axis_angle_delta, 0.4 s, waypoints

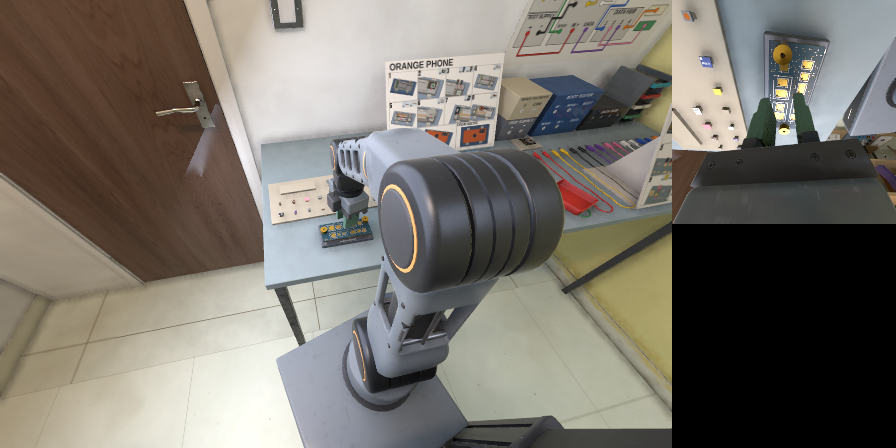R 368 -87 61, 0 0 -100, -100 -2 0, 25. Base. Head -27 51. Camera 8 131 545, 56 -29 -77, -46 -89 0

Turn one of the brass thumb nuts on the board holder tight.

position: 0.9 5.7 0.0; rotation: 0.00 0.01 1.00 54.0
base: 0.0 0.0 0.0
head: 0.1 -0.1
